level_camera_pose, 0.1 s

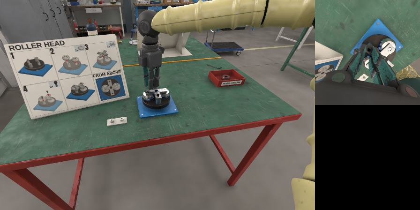R -26 339 565, 0 100 1, 60 0 -80, 19. Camera 1263, 0 64 77, 100 0 0
R493585391500600501560500420019

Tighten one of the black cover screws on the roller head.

R495585390500600500590500456019
